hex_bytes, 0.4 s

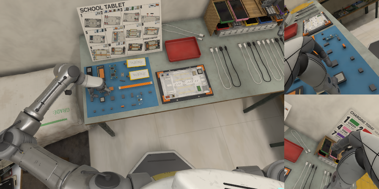R 428 490 460, 0 100 0, -6 0 100, 104, tips 9 -10 133, 25 112 135, 7 113 135, -11 113 131. L -225 913 345, 8 97 -23, -99 5 -16, 15, tips 16 -29 122, 18 -72 124, 7 -47 80, -11 -43 71. Base. Camera 956, -1 93 36, 100 1 0

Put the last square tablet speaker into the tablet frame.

8008008008008008000008008008008008008008008008008008008007F181A811800800800DB4800800800800800800800800800800800800800800800
